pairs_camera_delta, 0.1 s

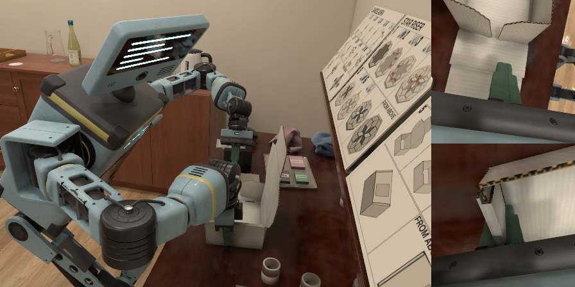R 33 263 948, 7 89 45, 11 -46 88, 9. L 65 74 1191, -10 97 -23, -99 -8 9, 0. Base. Camera 669, 4 -90 -43

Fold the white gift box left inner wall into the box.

R: position x=+1 y=+0 z=-2 rotation rx=+2.8 ry=+0.2 rz=-0.2 grip=-9 | L: position x=+9 y=-21 z=+21 rotation rx=+1.1 ry=-0.1 rz=+0.2 grip=+1 | base forward=+0 left=+0 turn_left=+0.0
